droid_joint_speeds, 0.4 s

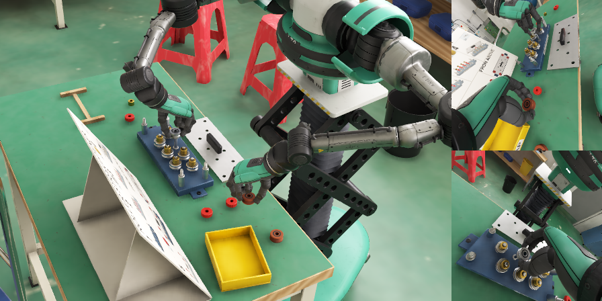R joints 87 11 -90 63 112 -106 -125, 451 -23 76, 0 0 -100, -100 1 0, 22, tips 15 27 124, 24 66 125, 6 63 125, -10 43 55, -22 42 51. L joints 103 92 -114 125 95 -40 -25, 396 268 68, 0 0 -100, -63 78 0, 23, tips 15 -26 124, 24 -63 126, 6 -65 125, -10 -43 56, -22 -41 51. Torso joints 244. Base. Camera 997 1160 1053, -40 -67 -62, -88 48 5

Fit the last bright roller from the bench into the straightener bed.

[0.00, 0.00, 0.00, 0.00, 0.00, 0.00, 0.00, 0.93, 0.000, 0.000, 0.000, 0.000, 0.000, 0.000, 0.000, 0.000, 0.000, 0.000, 0.000, 0.000, 0.000, 0.000, 0.000, -0.17, 0.08, -0.08, 0.14, -0.97, 0.24, 1.28, 0.92, 0.000, 0.000, 0.000, 0.000, 0.000, 0.000, 0.000, 0.000, 0.000, 0.000, 0.000, 0.000, 0.000, 0.000, 0.000, 0.000, 0.000, 0.000, 0.000]
